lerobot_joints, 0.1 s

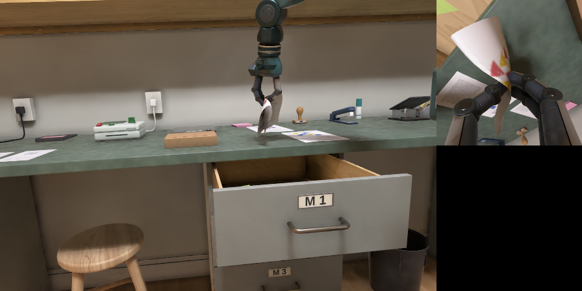R joints -12 -35 45 73 -16 50 7, 548 328 312, 30 1 -95, 62 76 20, 0, tips 0 -7 121, 10 5 122, -10 5 122. Torso joints 657. Camera -228 532 336, 98 -8 -18, -9 -99 -5
{"j1.pos": -11.9, "j2.pos": -34.6, "j3.pos": 45.4, "j4.pos": 73.0, "j5.pos": -16.3, "j6.pos": 50.0, "j7.pos": 6.6, "grip.pos": 0, "thumb_x.pos": 0.0, "thumb_y.pos": -6.9, "thumb_z.pos": 121.3, "index_x.pos": 9.7, "index_y.pos": 4.8, "index_z.pos": 121.8, "middle_x.pos": -9.7, "middle_y.pos": 5.3, "middle_z.pos": 122.1, "t1.pos": 656.7}

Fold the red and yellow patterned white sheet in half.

{"j1.pos": -12.0, "j2.pos": -35.4, "j3.pos": 43.6, "j4.pos": 77.2, "j5.pos": -19.6, "j6.pos": 46.5, "j7.pos": 25.3, "grip.pos": 0, "thumb_x.pos": 0.0, "thumb_y.pos": -4.9, "thumb_z.pos": 120.5, "index_x.pos": 9.7, "index_y.pos": 3.7, "index_z.pos": 121.4, "middle_x.pos": -9.7, "middle_y.pos": 4.2, "middle_z.pos": 122.3, "t1.pos": 656.7}
